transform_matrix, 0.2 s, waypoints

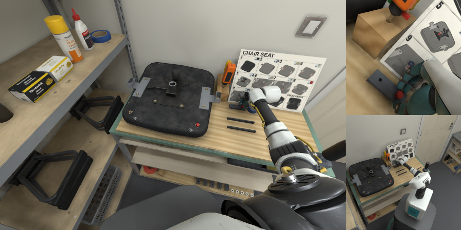R 478 -619 42, 2 0 -100, 92 -40 2, 22, tips 15 28 124, 24 65 125, 6 66 126, -10 40 66, -21 39 59. Base. Head -20 50. Camera 72 -32 677, 59 -22 -78, -34 -94 0
matrix: 0.402 0.916 0.016 0.478 0.916 -0.402 -0.001 -0.619 0.005 0.015 -1.000 0.042; gripper: 0.022; thumb: 0.015 0.028 0.124; index: 0.024 0.065 0.125; middle: 0.006 0.066 0.126; ring: -0.010 0.040 0.066; little: -0.021 0.039 0.059
base: 0.000 0.000 0.000
head: -0.348 0.873

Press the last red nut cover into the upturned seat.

matrix: 0.402 0.915 0.016 0.478 0.916 -0.402 -0.001 -0.620 0.005 0.016 -1.000 0.042; gripper: 0.018; thumb: 0.015 0.032 0.124; index: 0.024 0.063 0.125; middle: 0.006 0.061 0.126; little: -0.022 0.039 0.059
